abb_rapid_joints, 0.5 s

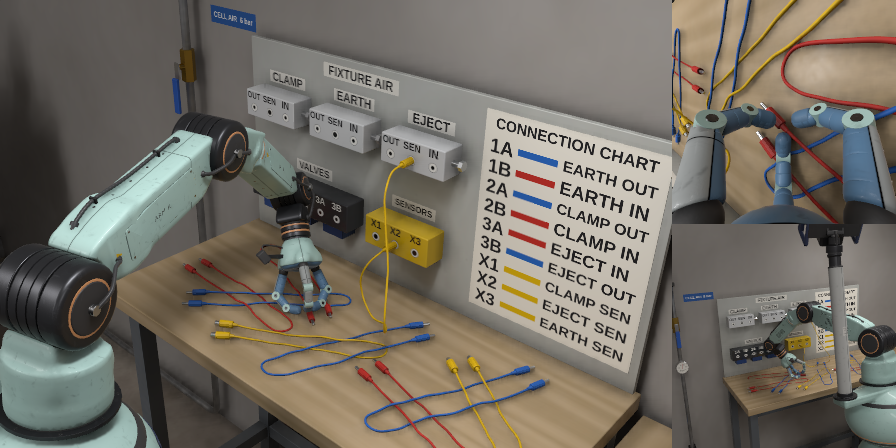R joints -18 65 60 -26 82 -27, 506 76 9, -34 -53 -78, 43 65 -63, 20, tips 0 -18 133, 16 8 132, -15 8 131. Torso joints 280. Base. Camera -397 -860 880, 64 61 -46, 69 -72 0
MoveAbsJ [-18.4,64.7,59.9,-25.6,81.8,-26.6], vmax, fine, tool0;
g_MoveTo 19.9;
Set_thumb [0.0,-18.3,132.8];
Set_index [16.4,8.3,132.5];
Set_middle [-15.3,7.8,131.0];
Set_torso [280.2];
Set_base [0.0,0.0,0.0];

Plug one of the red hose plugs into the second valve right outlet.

MoveAbsJ [-18.2,65.0,59.9,-25.6,82.0,-26.7], vmax, fine, tool0;
g_MoveTo 4.8;
Set_thumb [0.0,-9.9,132.9];
Set_index [8.2,5.4,132.5];
Set_middle [-8.8,4.8,132.2];
Set_base [0.0,-0.1,0.0];
